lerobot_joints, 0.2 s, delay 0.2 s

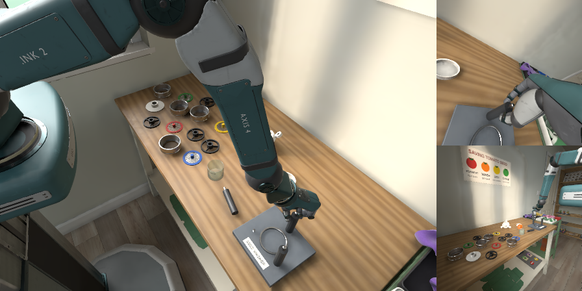R joints 25 61 101 -19 0, 588 -226 103, 0 0 -100, 91 -42 0, 9, tips 11 29 125, 18 63 126, 6 44 70. Torso joints 823. Camera 259 -436 718, 30 62 -72, 90 -43 0
{"j1.pos": 24.7, "j2.pos": 61.4, "j3.pos": 100.6, "j4.pos": -18.9, "j5.pos": 0.2, "grip.pos": 10, "thumb_x.pos": 11.3, "thumb_y.pos": 29.1, "thumb_z.pos": 124.6, "index_x.pos": 18.3, "index_y.pos": 62.5, "index_z.pos": 126.0, "middle_x.pos": 6.5, "middle_y.pos": 44.1, "middle_z.pos": 69.9, "t1.pos": 823.4}

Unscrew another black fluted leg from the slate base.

{"j1.pos": 24.7, "j2.pos": 61.5, "j3.pos": 100.5, "j4.pos": -18.9, "j5.pos": 0.1, "grip.pos": 15, "thumb_x.pos": 15.4, "thumb_y.pos": 25.4, "thumb_z.pos": 124.6, "index_x.pos": 15.2, "index_y.pos": 66.5, "index_z.pos": 126.0, "middle_x.pos": 6.4, "middle_y.pos": 44.0, "middle_z.pos": 69.1, "t1.pos": 823.4}
